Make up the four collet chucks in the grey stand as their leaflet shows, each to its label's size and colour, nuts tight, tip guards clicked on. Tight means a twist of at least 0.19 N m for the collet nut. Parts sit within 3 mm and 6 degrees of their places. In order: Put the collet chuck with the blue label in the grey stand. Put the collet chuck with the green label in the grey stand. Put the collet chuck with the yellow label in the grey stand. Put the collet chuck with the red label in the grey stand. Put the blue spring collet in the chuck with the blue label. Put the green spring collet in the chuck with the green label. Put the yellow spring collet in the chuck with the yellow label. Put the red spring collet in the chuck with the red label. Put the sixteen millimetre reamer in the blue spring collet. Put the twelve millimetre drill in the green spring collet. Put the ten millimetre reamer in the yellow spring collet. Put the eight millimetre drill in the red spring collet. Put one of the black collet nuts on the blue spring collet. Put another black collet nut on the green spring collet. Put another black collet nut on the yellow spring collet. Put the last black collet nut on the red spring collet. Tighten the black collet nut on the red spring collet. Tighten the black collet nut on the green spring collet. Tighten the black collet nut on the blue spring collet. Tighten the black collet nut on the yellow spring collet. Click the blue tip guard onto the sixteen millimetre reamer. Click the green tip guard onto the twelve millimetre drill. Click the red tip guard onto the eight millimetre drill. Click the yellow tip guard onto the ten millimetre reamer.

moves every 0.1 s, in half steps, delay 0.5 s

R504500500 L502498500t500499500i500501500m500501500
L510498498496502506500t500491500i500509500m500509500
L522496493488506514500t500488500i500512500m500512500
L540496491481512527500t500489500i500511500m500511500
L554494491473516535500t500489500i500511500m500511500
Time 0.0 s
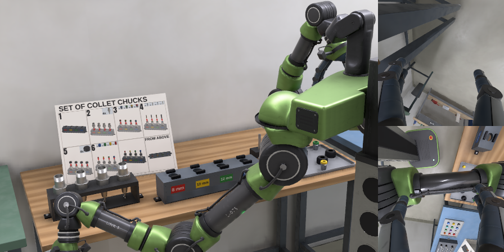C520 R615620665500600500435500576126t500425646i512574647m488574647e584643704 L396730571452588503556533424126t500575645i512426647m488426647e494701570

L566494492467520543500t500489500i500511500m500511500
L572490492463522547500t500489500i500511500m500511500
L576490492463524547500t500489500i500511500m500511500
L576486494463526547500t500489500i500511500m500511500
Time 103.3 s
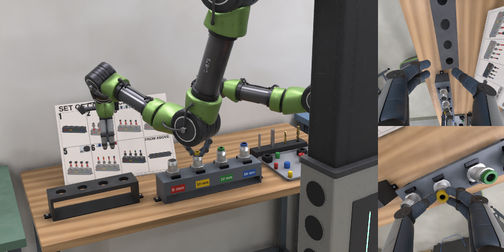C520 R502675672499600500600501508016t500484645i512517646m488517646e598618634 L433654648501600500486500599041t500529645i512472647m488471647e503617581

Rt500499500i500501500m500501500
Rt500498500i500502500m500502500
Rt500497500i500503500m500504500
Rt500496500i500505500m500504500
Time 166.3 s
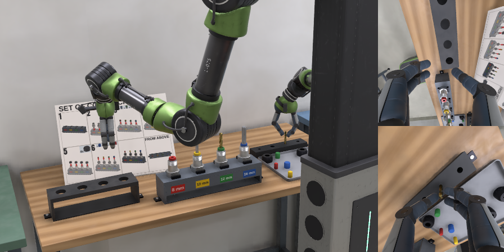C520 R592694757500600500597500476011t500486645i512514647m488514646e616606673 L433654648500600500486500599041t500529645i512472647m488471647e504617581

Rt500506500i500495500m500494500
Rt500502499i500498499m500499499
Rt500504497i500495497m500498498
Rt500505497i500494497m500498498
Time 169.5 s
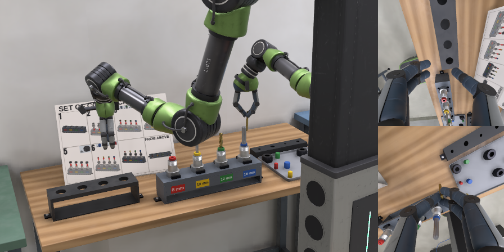C520 R547659719504600503600496504000t500492645i512507647m488503645e607617646 L433654648500600500486501599041t500529645i512472647m488471647e504617581

R391480403500488500500
R391482403502486500500
R391486403502486500500
R391488403502484500500
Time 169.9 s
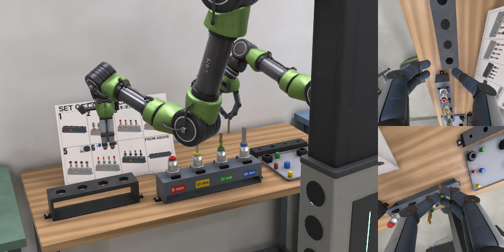C520 R530655704505600504599495511000t500492645i512508647m488504646e603617642 L433654648501600500486501599041t500529645i512472647m488471647e504617581

R391492403500482500500
R391496403500482502500
R398504407498484502500
R408514414498486502500t500504498i500494498m500499499
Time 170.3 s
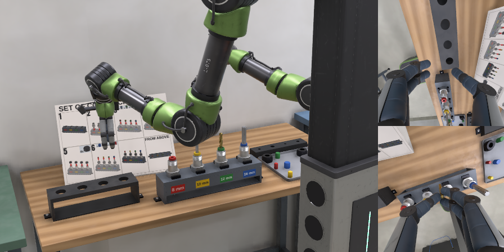C520 R512652688506600505598494518000t500492645i512508647m488504646e596616641 L433654648501600500486501599041t500529645i512472647m488471647e504617581

R432526438498488502500t500505498
R457534459500490502500m500498499
R481530480t500506498i500493497
Rt500504498
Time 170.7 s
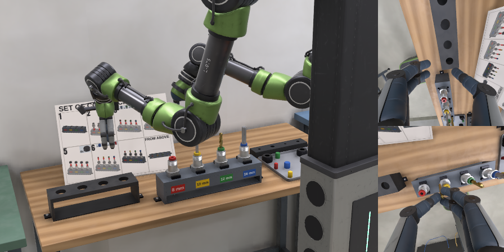C520 R494651672506600506596493527000t500492645i512508647m488504646e586613639 L433654648501600500486501599041t500529645i512472647m488471647e504617581

Rt500502499i500495498m500501500
hold
R502498498
R502498498
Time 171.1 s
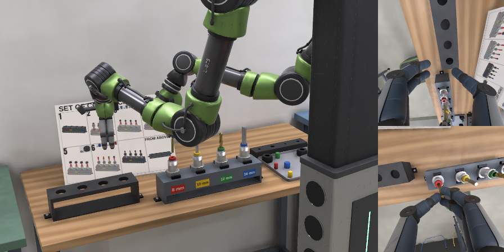C520 R482655662505600506594493533000t500493645i512508647m488503645e578610637 L433654648501600500486500599041t500529645i512472647m488471647e504617581

hold
R502498500502500498500
R504498500502500496500
R502500500504500494500
